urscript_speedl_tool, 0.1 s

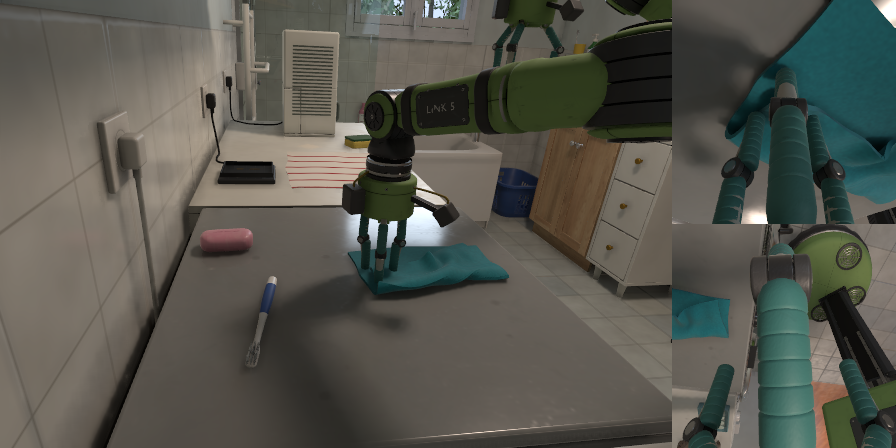R 345 49 854, 0 100 0, 60 0 80, 102. L 82 317 576, 0 100 0, 12 0 99, 36. Camera 338, 2 40 92, 100 -5 0

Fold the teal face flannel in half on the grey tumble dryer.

speedl(in_tool([0.000, 0.000, 0.000, 0.00, 0.00, 0.00]), a=5) # right
rq_move(0) # right
speedl(in_tool([-0.005, -0.007, -0.005, 0.00, 0.00, 0.00]), a=5) # left
rq_move(189) # left
